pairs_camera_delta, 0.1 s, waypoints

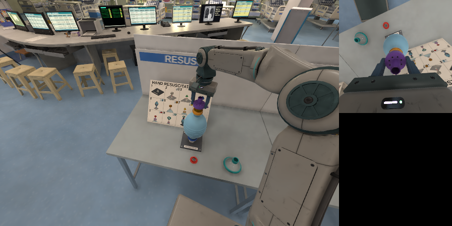R 144 -45 645, 0 72 69, -88 -33 34, 55. Base. Camera 735, 0 -72 -70

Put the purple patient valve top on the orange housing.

position x=+1 y=+15 z=+19 rotation rx=-0.1 ry=+0.2 rz=+0.5 grip=-11 | base forward=+0 left=+0 turn_left=+0.0
